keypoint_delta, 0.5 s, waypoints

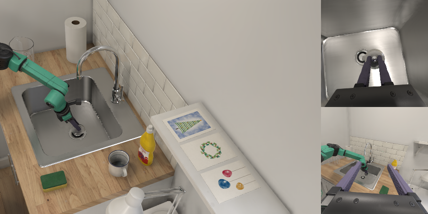R -474 982 813, 64 7 77, 77 -4 -64, 80. L -219 1389 1227, 40 90 17, 41 -1 -91, 19. Camera 2261, 9 70 71, 99 -13 0

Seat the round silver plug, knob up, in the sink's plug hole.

R500500500500500500500500500 L492571554485501540493500500
